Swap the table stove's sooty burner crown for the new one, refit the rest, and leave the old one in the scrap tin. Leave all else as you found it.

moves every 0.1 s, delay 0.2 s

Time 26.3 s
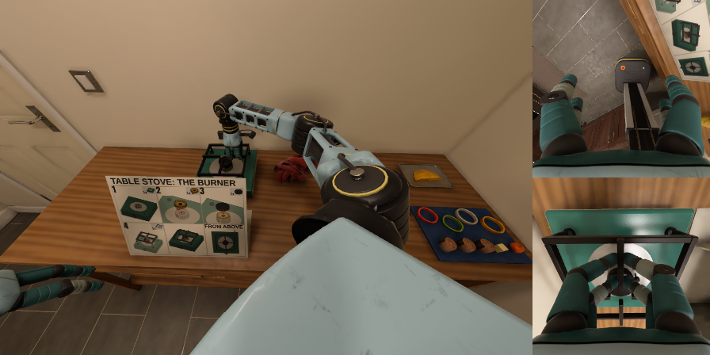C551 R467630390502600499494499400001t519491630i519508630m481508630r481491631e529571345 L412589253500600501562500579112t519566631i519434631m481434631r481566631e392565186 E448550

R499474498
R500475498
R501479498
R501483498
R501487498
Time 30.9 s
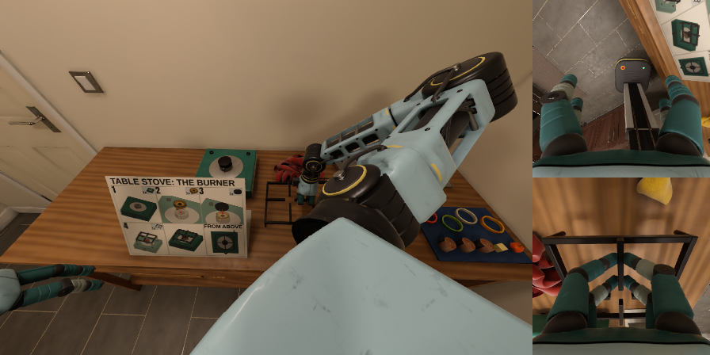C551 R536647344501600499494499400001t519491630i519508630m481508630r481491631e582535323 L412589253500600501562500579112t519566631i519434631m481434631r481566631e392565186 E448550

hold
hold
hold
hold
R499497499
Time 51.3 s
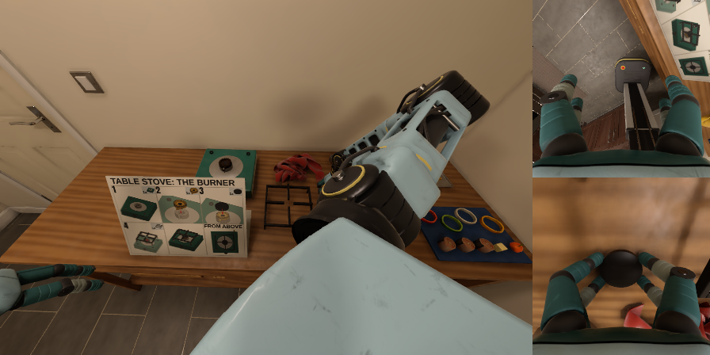C551 R569664363500600499400500505045t519469631i519530631m481531631r481469631e580542328 L412589253500600501562500579112t519566631i519434631m481434631r481566631e392565186 E448550

Rt500491500i500509500m500509500r500491500
Rt500493500i500507500m500507500r500493500
Rt500496500r500496500
hold
hold
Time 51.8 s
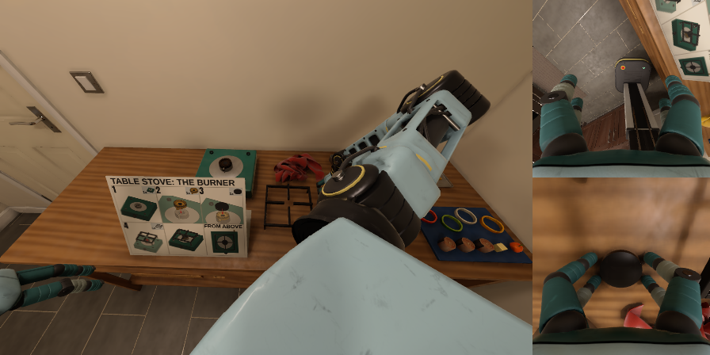C551 R569664363500600499400500505062t519460631i519539631m481539631r481461631e580542328 L412589253500600501562500579112t519566631i519434631m481434631r481566631e392565186 E448550

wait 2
R500494499
R500487499
R501476499
R500466499
R500455500
R497449500
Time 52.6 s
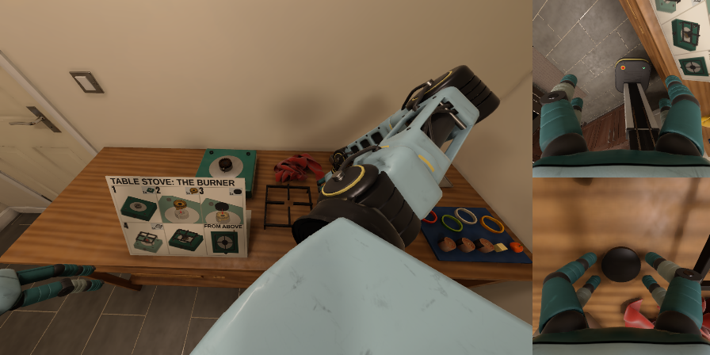C551 R569660363500600499400500505062t519460631i519539631m481539631r481461631e581540326 L412589253500600501562500579112t519566631i519434631m481434631r481566631e392565186 E448550

R489453502
R477461504
R464471507e499493497
R453479510e497502505
R447484512
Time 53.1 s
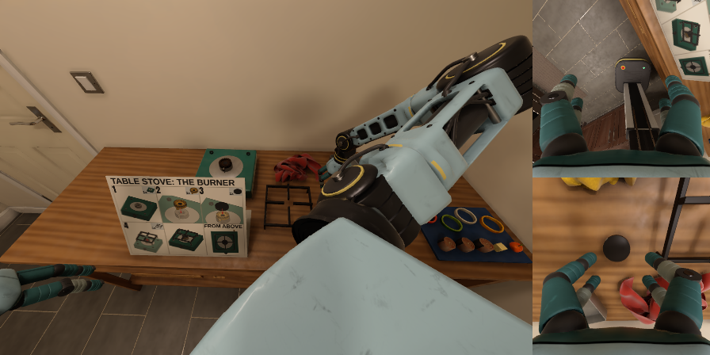C550 R565643364500600500400500506062t519460631i519539631m481539631r481461631e583529320 L412589254500600501562500579112t519566631i519434631m481434631r481566631e392565187 E448550

R444487514
R445487514
R446486514
R447486513
R446486513
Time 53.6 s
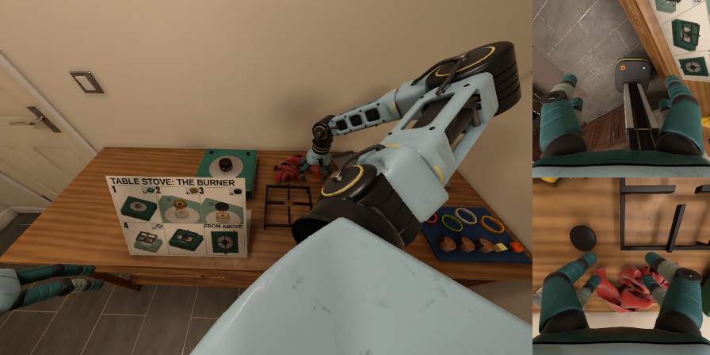C551 R545637369500600499400500505063t519460631i519539631m481539631r481461631e581532323 L412589253500600501562500579112t519566631i519434631m481434631r481566631e392565186 E448550

R446486512
R446486512
R446486512
R445486512
R445487513
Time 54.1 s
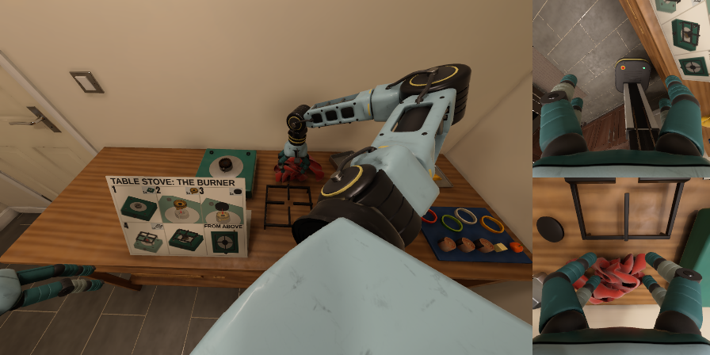C551 R524632375500600499400500505063t519460631i519539631m481539631r481461631e576540331 L412589253500600501562500579112t519566631i519434631m481434631r481566631e392565186 E448550

R445490513
R444493512
R444496511
R443498510
R443498510e449534514
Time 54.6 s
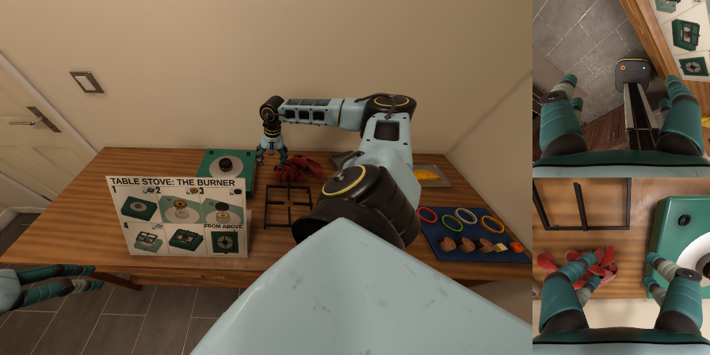C551 R500628381500600498400500505063t519460631i519539631m481539631r481461631e563560340 L412589253500600501562500579112t519566631i519434631m481434631r481566631e392565186 E448550

R443498511
R443498511
R443498511
R443498511
R443498510
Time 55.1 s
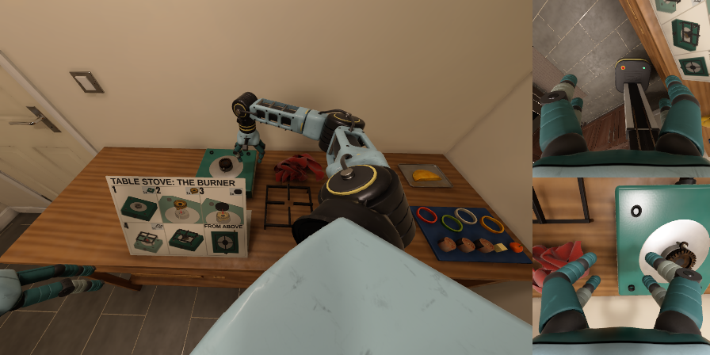C551 R478628385500600498400500506063t519460631i519539631m481539631r481461631e543572345 L412589253500600501562500579112t519566631i519434631m481434631r481566631e392565186 E448550

R445500509
R451506508
R459513507
R470515505
R481514503
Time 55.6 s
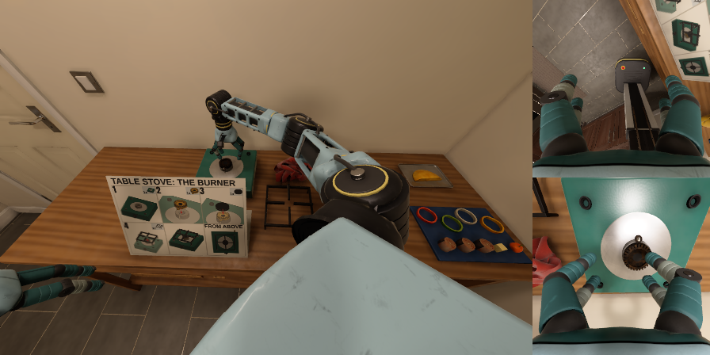C551 R458629389500600498400500506063t519460631i519539631m481539631r481461631e519573344 L412589253500600501562500579112t519566631i519434631m481434631r481566631e393565186 E448550

R491510501
hold
hold
hold
hold
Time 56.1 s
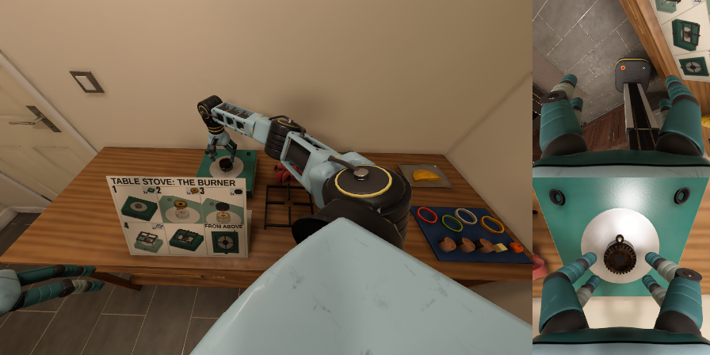C551 R453633390500600499400500506063t519460631i519539631m481539631r481461631e512573342 L412589253500600501562500579112t519566631i519434631m481434631r481566631e393565186 E448550

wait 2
R501500499
R501501499
R501504499
R501506498
R501508498
R502509498
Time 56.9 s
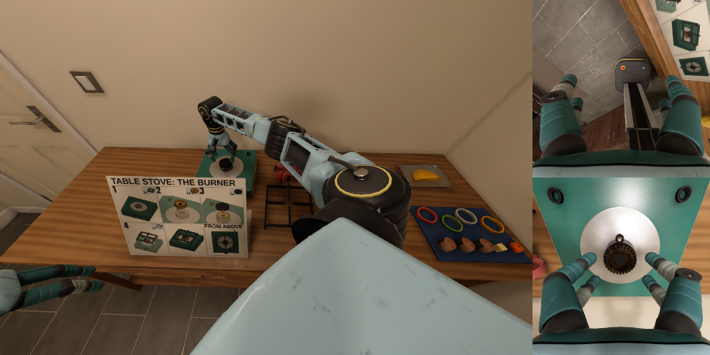C551 R453634391500600499400500505063t519460631i519539631m481539631r481461631e511573342 L412589253500600501562500579112t519566631i519434631m481434631r481566631e392565186 E448550

R502510498
R502511498
R502510498
R501509498
R501507498
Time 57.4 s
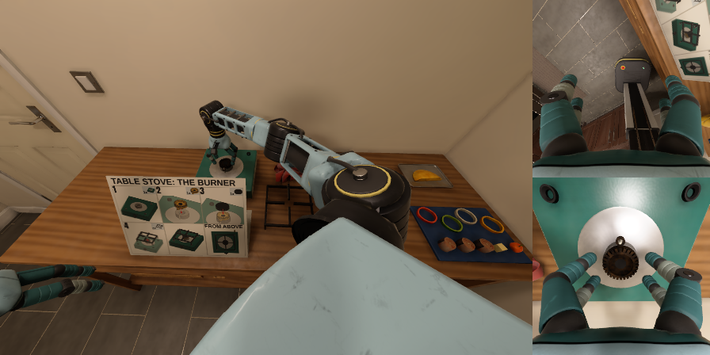C551 R453638390500600499400500505063t519460631i519539631m481539631r481461631e511575341 L412589253500600501562500579112t519566631i519434631m481434631r481566631e392565186 E448550

R501505498
hold
hold
hold
hold
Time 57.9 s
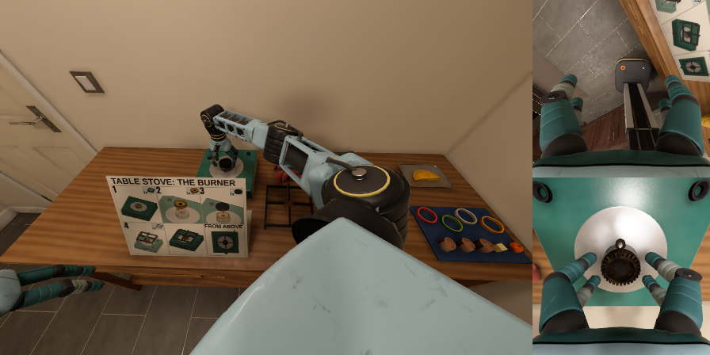C551 R453641390500600499400500505063t519460631i519539631m481539631r481461631e510576341 L412589253500600501562500579112t519566631i519434631m481434631r481566631e393565186 E448550

hold
hold
R502499498
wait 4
Rt500512500i500488500m500488500r500512500
hold
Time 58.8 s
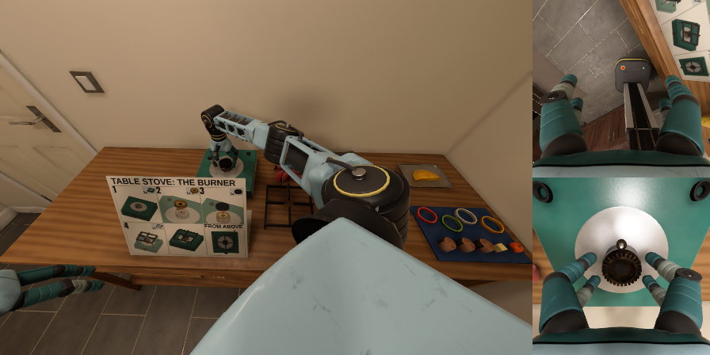C551 R453641390500600499400500505063t519460631i519539631m481539631r481461631e511576341 L412589253500600501562500579112t519566631i519434631m481434631r481566631e392565186 E448550

Rt500512500i500488500m500488500r500512500
Rt500502500i500496500m500496500r500504499
Rt500504499i500493499m500492499r500508498
Rt500507498i500488497m500487497r500513497
hold
R502499498
hold
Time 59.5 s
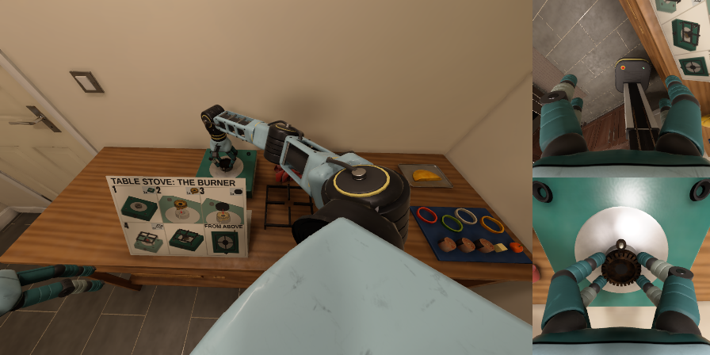C551 R453641390500600499400500505038t519473630i519527631m481528631r481472631e511576341 L412589253500600501562500579112t519566631i519434631m481434631r481566631e393565186 E448550

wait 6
R501498498
R501497498
R501496498
R501494498
R501493498
R501492498
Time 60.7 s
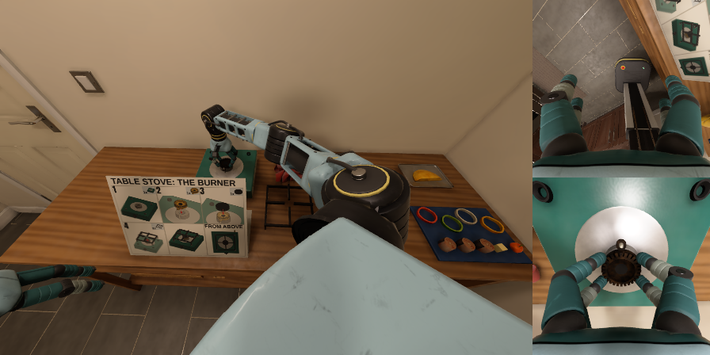C551 R454641390500600499400500505038t519473630i519527631m481528631r481472631e511576341 L412589253500600501562500579112t519566631i519434631m481434631r481566631e393565186 E448550

R501492498
R501492498
R501491498
R501490498
R501489498
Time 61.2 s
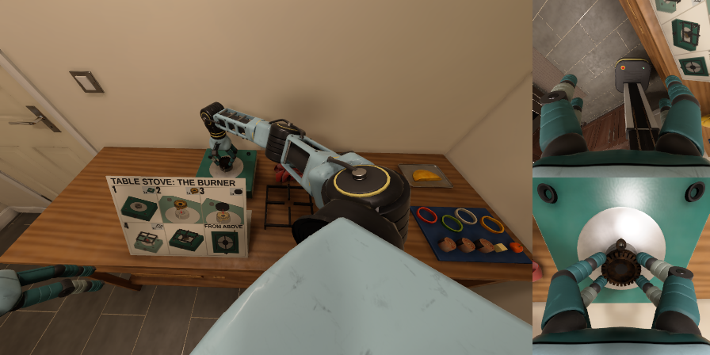C551 R453638390500600499400500505038t519473630i519527631m481528631r481472631e512575341 L412589253500600501562500579112t519566631i519434631m481434631r481566631e393565186 E448550

R501489499
R501490499
R501490499
R500490498
R500491498
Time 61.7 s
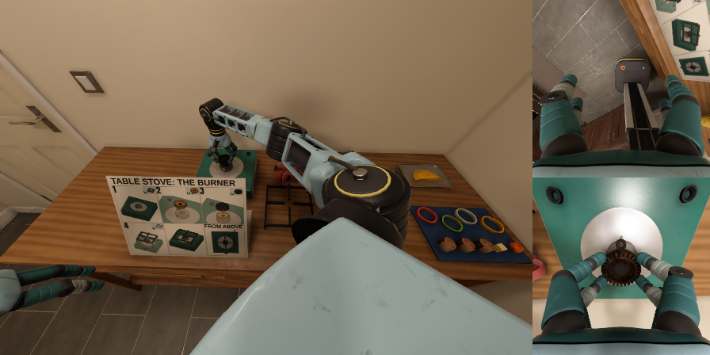C551 R454635390500600499400500505038t519473630i519527631m481528631r481472631e513574342 L412589253500600501562500579112t519566631i519434631m481434631r481566631e393565186 E448550

R500491498
R501492498
R501493498
R501495498
hold
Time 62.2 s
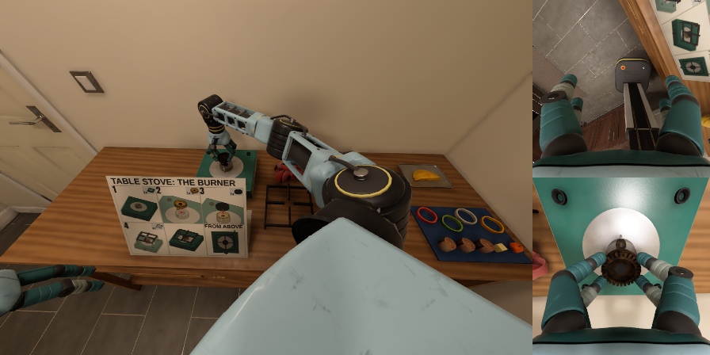C551 R453632390500600499400500505038t519473630i519527631m481528631r481472631e513573342 L412589253500600501562500579112t519566631i519434631m481434631r481566631e393565186 E448550

hold
R501498498
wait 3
R506498498
R512497498
R523495497
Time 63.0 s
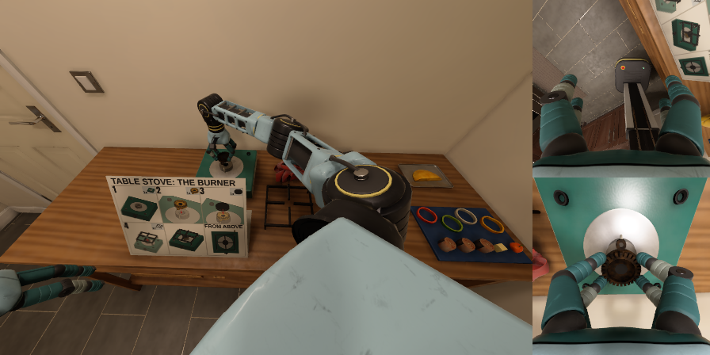C551 R454631390500600499400500505038t519473630i519527631m481528631r481472631e514573342 L412589253500600501562500579112t519566631i519434631m481434631r481566631e393565186 E448550

R533494497
R544493496
R551492496
R555492496
R556492496
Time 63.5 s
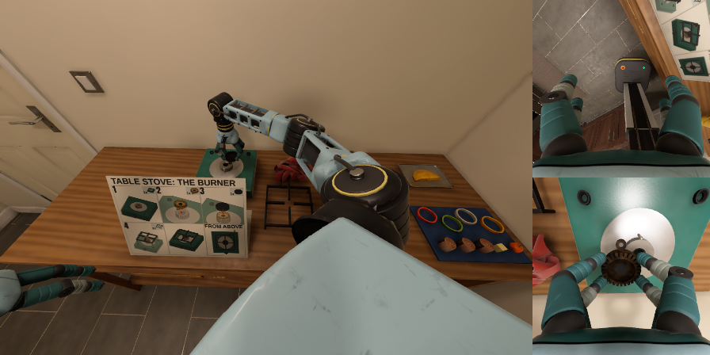C551 R464630390499600500400499505038t519473630i519527631m481528631r481472631e524574344 L412589253500600501562500579112t519566631i519434631m481434631r481566631e393565186 E448550

R556493497500501499500
R556494498
R556497499501501499500
R557499499502501499500
R557501501503501498500
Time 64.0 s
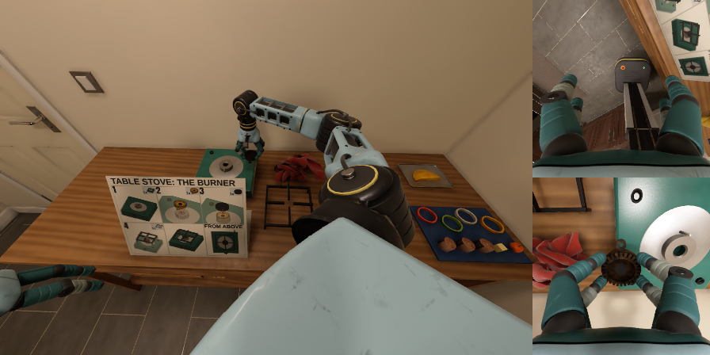C551 R487628389500600501400500506038t519473630i519527631m481528631r481472631e549569344 L412589253500600501562500579112t519566631i519434631m481434631r481566631e392565186 E448550

R557501502503502498500
R557501502503502498500
R557501502503502498500
R557501502503501498500
R556501503503501498500
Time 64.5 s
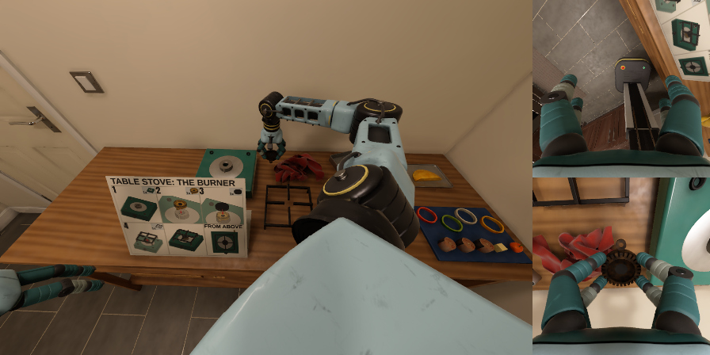C551 R509629390502600505400501508038t519473630i519527631m481528631r481472631e565558339 L412589253500600501562500579112t519566631i519434631m481434631r481566631e392565186 E448550

R556501502503501498500
R555501501504502498500
R555501501504502498500
R555501503504502498500
R556502504503502498500
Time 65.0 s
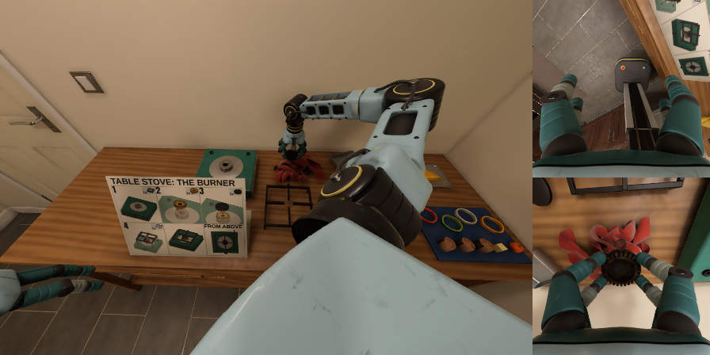C551 R531630392504599510401503510038t519473630i519527631m481528631r481472631e574545333 L412589253500600501562500579112t519566631i519434631m481434631r481566631e392565186 E448550

R556503505503502498500
R556505507504502498500
R555506510505502498500
R554507512505502497500
R554508513505502497500e505503496
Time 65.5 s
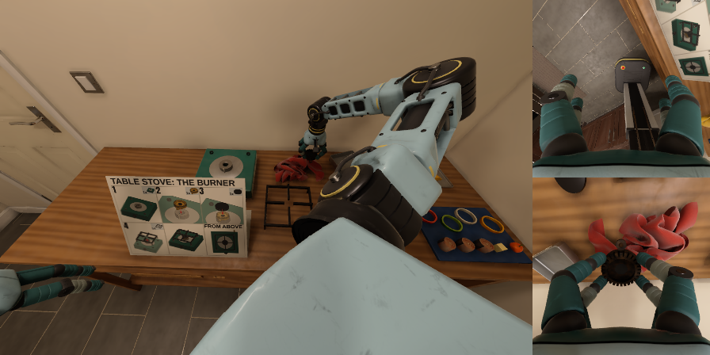C551 R550632395506599514401504513038t519473630i519527631m481528631r481472631e577538330 L412589253500600501562500579112t519566631i519434631m481434631r481566631e392565186 E448550

R553508513505503497500
R552509513505503498500t499505499i501489497m501488497r501511497
R553509512505503498500
R553508512506503498500
R553508512506502497500i501490497m501488497r501512497
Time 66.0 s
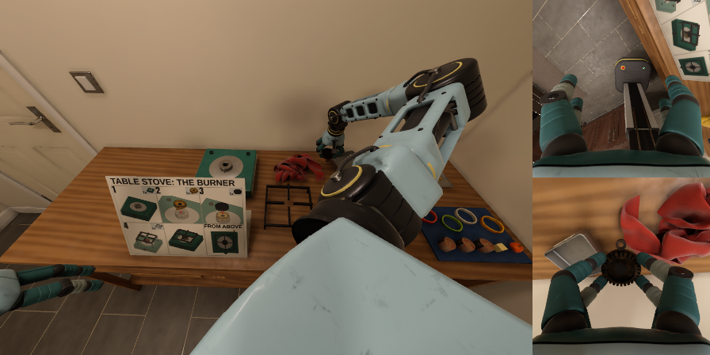C551 R570636400509598519402506516038t519473630i519527631m481528631r481472631e578538328 L412589253500600501562500579112t519566631i519434631m481434631r481566631e392565186 E448550

R552508512506502497500
R551510513505502497500
R549513514505503498500
R541518512
R531522509
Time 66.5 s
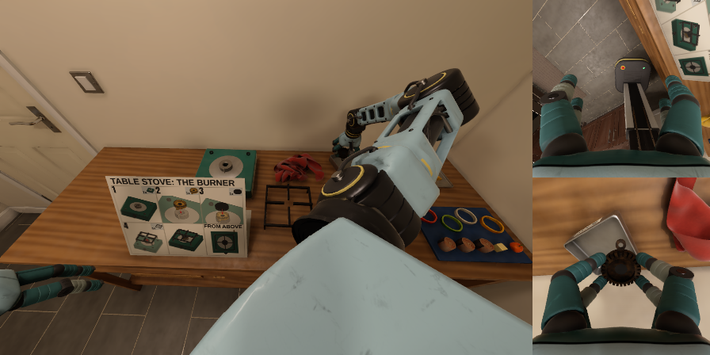C551 R593641407513596526402507520038t519473630i519527630m481528631r481472631e578544330 L412589253500600501562500579112t519566631i519434631m481434631r481566631e392565186 E448550

R519522505502501499500
R510518503
R504511501
R501505500501500499500
hold
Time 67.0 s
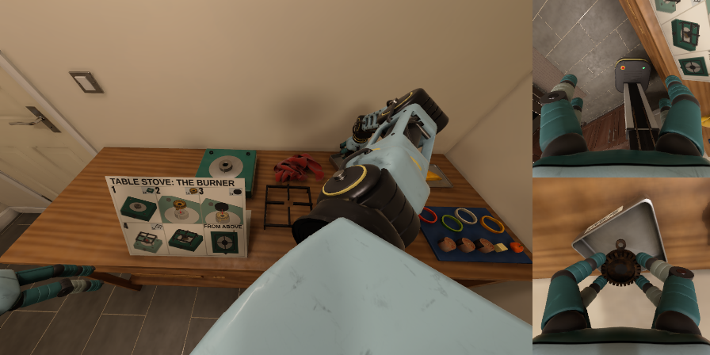C551 R601649410514595528403508522038t519473630i519527630m481528631r481471631e574553333 L411589253500600501562500579112t519566631i519434631m481434631r481566631e392565186 E448550

hold
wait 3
R499498498
hold
R499498498
hold
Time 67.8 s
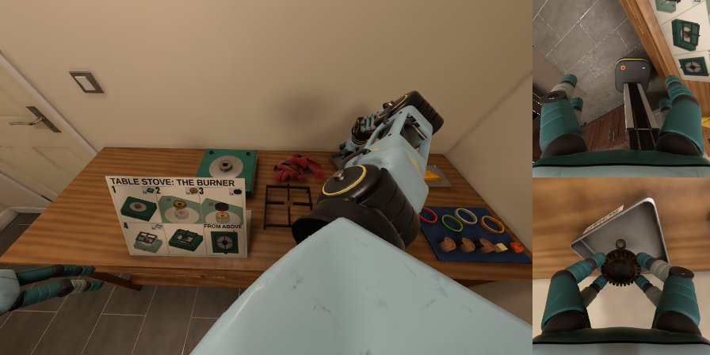C551 R601649410514595528403508522038t519473630i519527630m481528631r481472631e574554334 L412589253500600501562500579112t519566631i519434631m481434631r481566631e392565186 E448550

Ri501490498m501489497r501512497
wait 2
R500500499
R501502499
R501505499
R502508499
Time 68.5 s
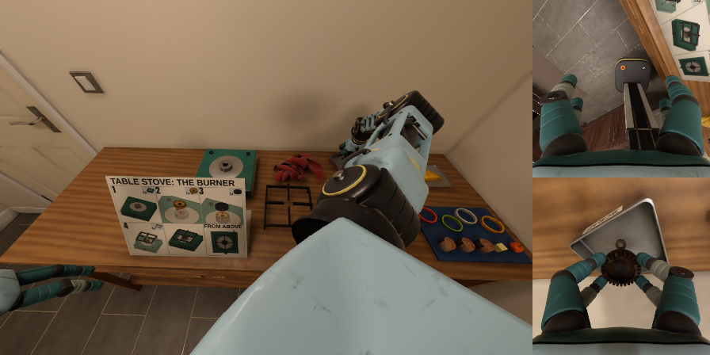C551 R601650410514595528403508522038t519473630i519527630m481528631r481472631e574554334 L412589253500600501562500579112t519566631i519434631m481434631r481566631e392565186 E448550

R502511499
R502513499
R502513499
R501512499
R501509499
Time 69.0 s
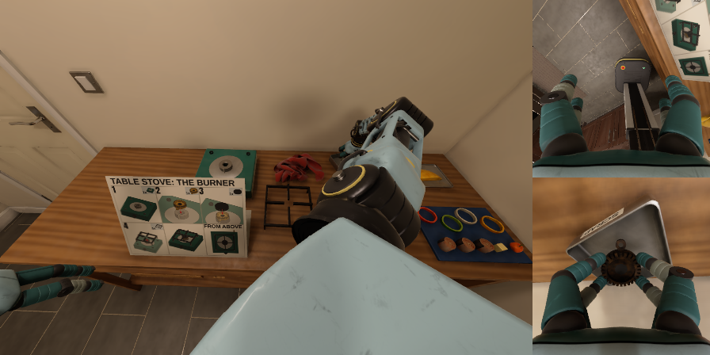C551 R602654410514595528403508522038t519473630i519527630m481528631r481472631e572557335 L412589253500600501562500579112t519566631i519434631m481434631r481566631e392565186 E448550

R501506498
R500503498
hold
hold
hold
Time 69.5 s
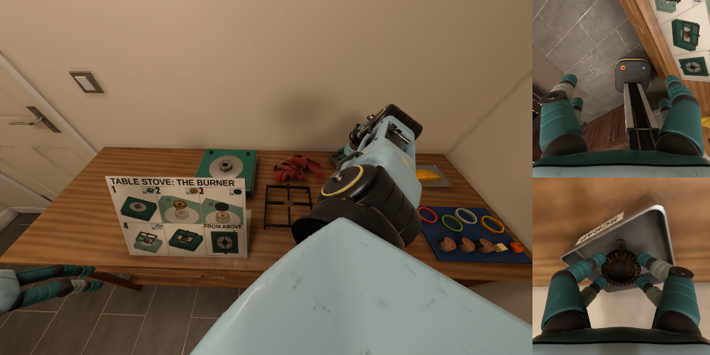C551 R602657410514595528403508522038t519473630i519527630m481528631r481472631e570562336 L412589253500600501562500579112t519566631i519434631m481434631r481566631e392565186 E448550

hold
R500500498
R500501498
R500502498
R500501499
R500501499
R500502499
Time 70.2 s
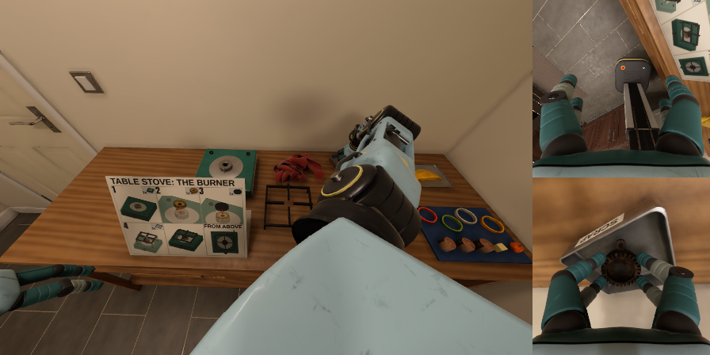C551 R602658410514595528403508522038t519473630i519527630m481528631r481472631e569562336 L412589253500600501562500579112t519566631i519434631m481434631r481566631e392565186 E448550

R500502498
R500502498
R500498498
hold
Ri501490498m501488497r501511498
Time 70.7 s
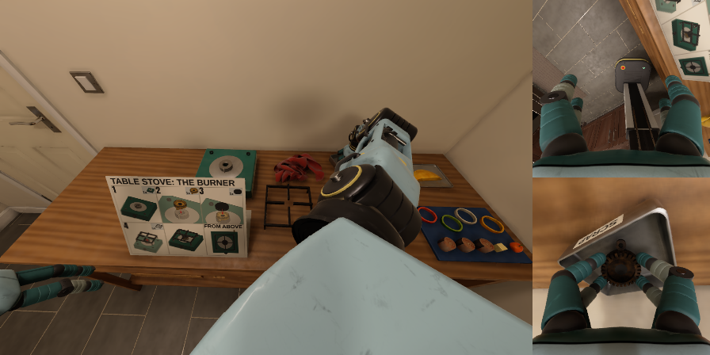C551 R602659410514595529403508522038t519473630i519527630m481528630r481472631e569564336 L412589253500600501562500579112t519566631i519434631m481434631r481566631e392565186 E448550

hold
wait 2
Rt500504499i501492498m501491498r501509498
R500499499t500502500i500497500m500496500r500504500
Rt500499500i500501500m500501500r500499500
Rt500497500i500503500m500503500r500497500
